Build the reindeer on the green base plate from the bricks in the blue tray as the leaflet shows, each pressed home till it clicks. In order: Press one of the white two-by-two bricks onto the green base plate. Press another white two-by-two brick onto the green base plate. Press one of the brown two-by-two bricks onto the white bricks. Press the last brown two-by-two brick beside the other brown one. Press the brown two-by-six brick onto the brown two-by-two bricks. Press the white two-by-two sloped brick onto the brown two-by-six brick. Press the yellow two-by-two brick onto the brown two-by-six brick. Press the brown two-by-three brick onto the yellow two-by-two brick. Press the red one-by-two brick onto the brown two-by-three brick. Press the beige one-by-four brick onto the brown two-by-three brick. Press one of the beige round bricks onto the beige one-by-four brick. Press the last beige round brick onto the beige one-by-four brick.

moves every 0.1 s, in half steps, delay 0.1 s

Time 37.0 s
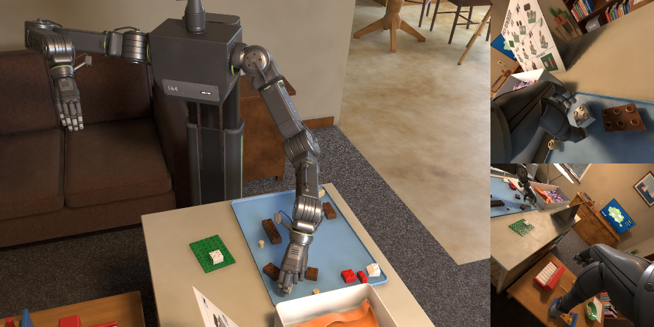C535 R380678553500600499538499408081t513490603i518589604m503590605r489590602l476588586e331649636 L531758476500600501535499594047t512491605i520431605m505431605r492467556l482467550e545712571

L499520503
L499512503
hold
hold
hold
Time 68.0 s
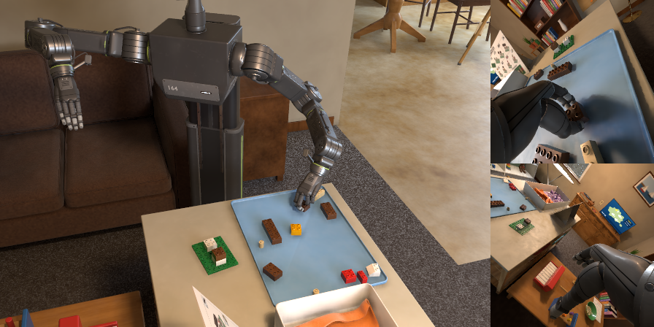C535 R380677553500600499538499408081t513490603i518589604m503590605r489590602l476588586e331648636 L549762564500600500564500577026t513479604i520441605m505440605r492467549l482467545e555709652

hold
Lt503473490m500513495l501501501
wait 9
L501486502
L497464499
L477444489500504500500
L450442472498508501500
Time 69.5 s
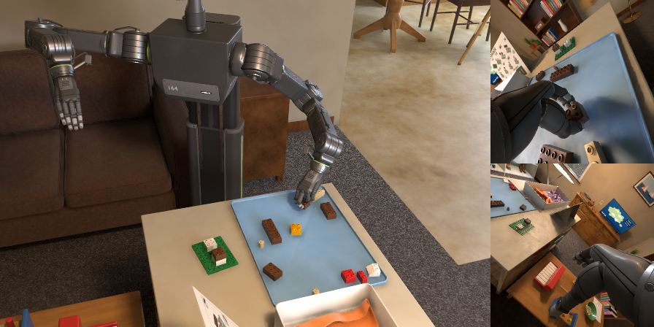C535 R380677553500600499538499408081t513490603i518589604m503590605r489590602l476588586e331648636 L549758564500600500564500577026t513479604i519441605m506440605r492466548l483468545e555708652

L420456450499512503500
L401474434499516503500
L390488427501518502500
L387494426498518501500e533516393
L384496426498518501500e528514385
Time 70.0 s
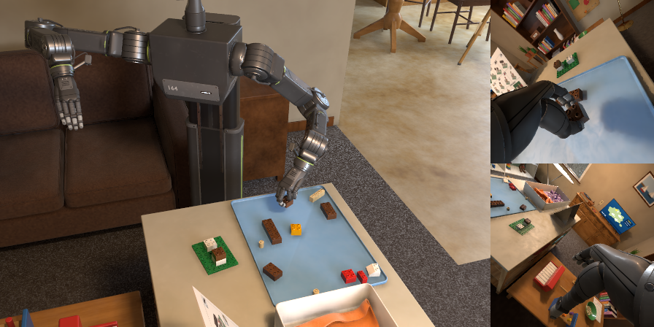C535 R380677553500600499538499408081t513490603i518589604m503590605r489590602l476588586e331648636 L531749552500600500571500570026t513479604i519441605m506440605r492466548l483468545e560710642

L382498427498518501500
L381498425499518503500
L382496422499520503500e494516360
L383496419498520504500e479516358
L383496419498520504500e469510357
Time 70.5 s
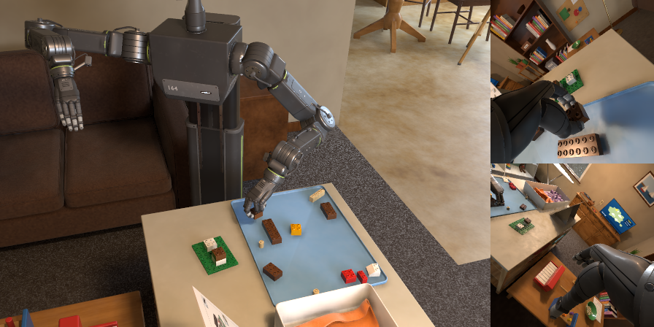C535 R380678553500600499538499408081t513490603i518589604m503590605r489590602l476588586e331648636 L507748536500600501580500560026t513479604i519441605m506440605r492466548l483468545e562715616

L381498420498520504500e450512364
L382500422499518503500
L390506427499516503500e427510388
L401512434499514503500e432504404
L429524452497510502500e449502435
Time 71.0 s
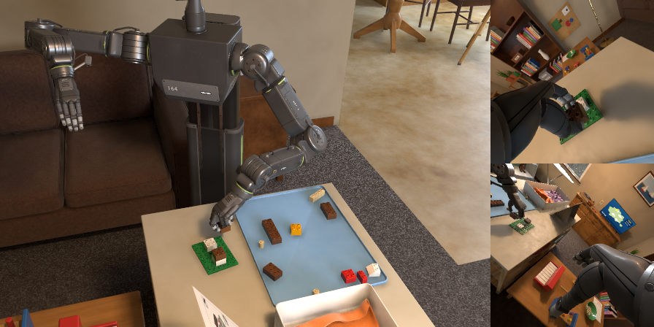C535 R380678553500600499538499408081t513490603i518589604m503590605r489590602l476588586e331649636 L483749520499600501587501550026t513479604i519441605m506440605r492466548l483468545e552718589

L456532473
L479532489
L491524496498502501500
hold
hold
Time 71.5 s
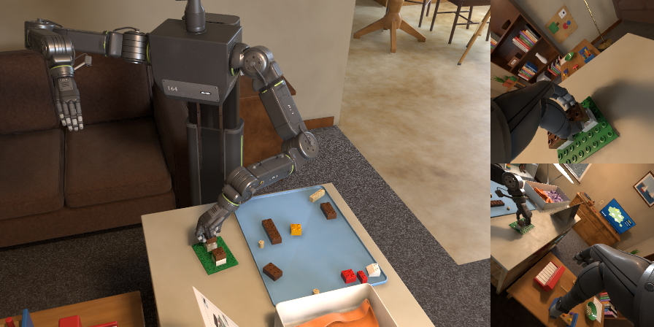C535 R380677553500600499538499408081t513490603i518589604m503590605r489590602l476588586e331649636 L475754515498600500589501546026t513479604i519441605m506440605r492466548l483468545e545719581

L498504501
hold
hold
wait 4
L503498501
L503496501
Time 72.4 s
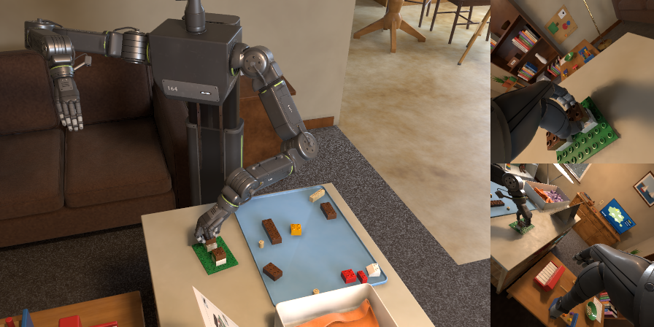C535 R380678553500600499538499408081t513490603i518589604m503590605r489590602l476588586e331649636 L475754515498600500589502546026t513479604i519441605m506440605r492466548l483468545e544719581

hold
L501498502
hold
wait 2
L504506507500498500500
L505510511
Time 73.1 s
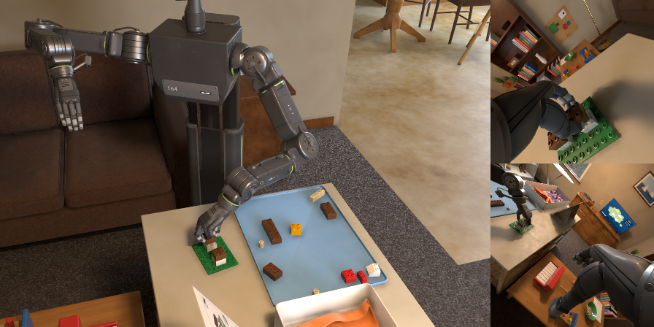C535 R380678553500600499538499408081t513490603i518589604m503590605r489590602l476588586e331649636 L475754515498600500589502546026t513479604i519441605m506440605r492466548l483468545e544719581

L505514511
L501512506501498502500
hold
L498506501
L499504498500500500500
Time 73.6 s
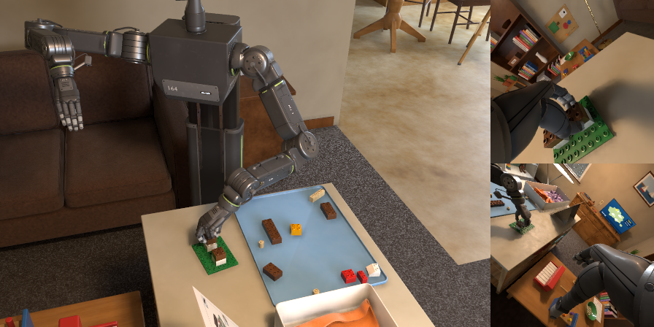C535 R380678553500600499538499408081t513490603i518589604m503590605r489590602l476588586e331649636 L475755516498600501588502547026t513479604i519441605m506440605r492466548l483468545e545719582

hold
L499502498
L499502498
hold
hold
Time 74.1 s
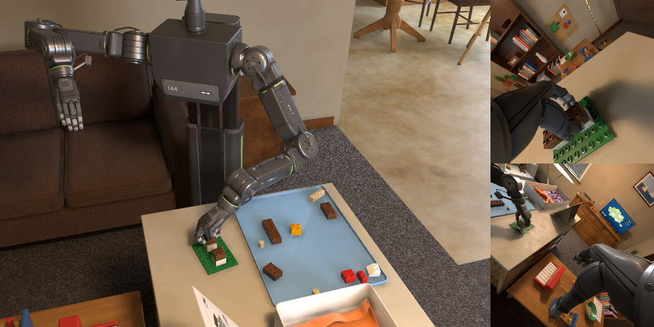C535 R380678553500600499538499408081t513490603i518589604m503590605r489590602l476588586e331649636 L475756516498600501588502547026t513479604i519441605m506440605r492466548l483468545e544719582

L500502500
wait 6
L502502499
hold
L503502498
hold
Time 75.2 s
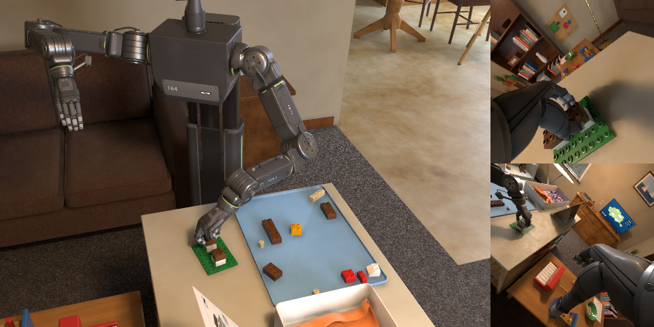C535 R380678553500600499538499408081t513490603i518589604m503590605r489590602l476588586e331649636 L475756515498600501588502547026t513479604i519441605m506440605r492466548l483468545e544719581

hold
L503502501
L503502501
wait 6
L503504501
L503508501
L503514501
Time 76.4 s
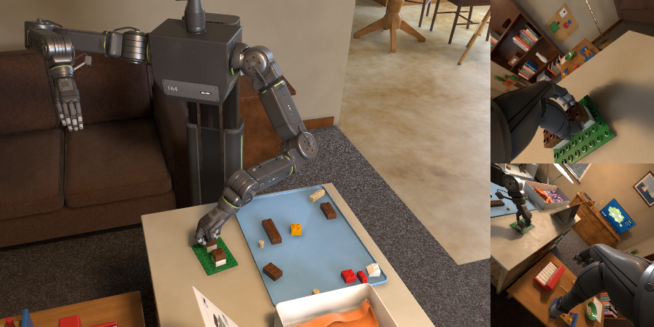C535 R380678553500600499538499408081t513490603i518589604m503590605r489590602l476588586e331649636 L475756515498600501588502547026t513479604i519441605m506440605r492466548l483468545e544719581

L501520502
L503524501
L502526499
L503522501
L503520501
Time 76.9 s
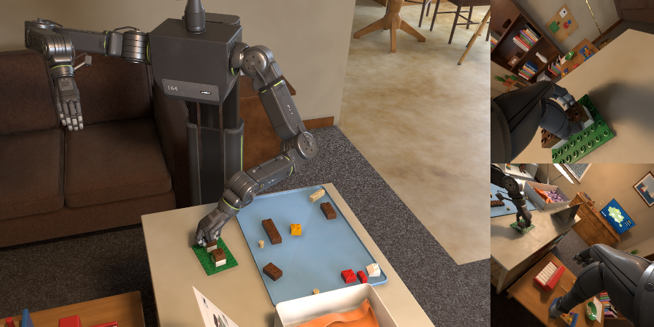C535 R380677553500600499538499408081t513490603i518589604m503590605r489590602l476588586e331649636 L475757515497600500588502547026t513479604i519441605m506441604r492466548l483468545e544719581

L503514501
L503510501
L503510501
L503508501
hold
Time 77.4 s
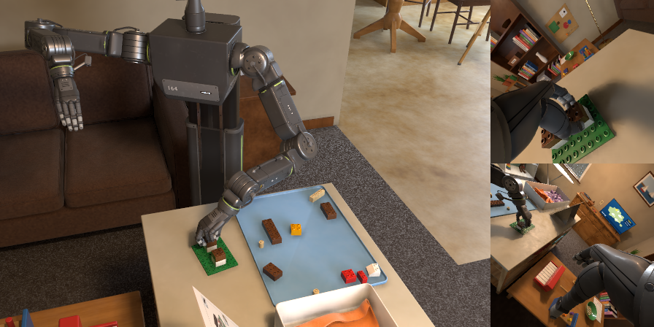C535 R380678553500600499538499408081t513490603i518589604m503590605r489590602l476588586e331649636 L475757515498600500588502547026t513479604i519441605m506441604r492466548l483468545e544719581

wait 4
L502508499t501485496i499508498m500506498
L500504500t500499500i500501500m500501500
Lt500501500i500499500m500499500
L500498500t500501500i500498500m500498500
L501480502t500501500i500498500m500498500
L504458502t500502500i500497500m500497500
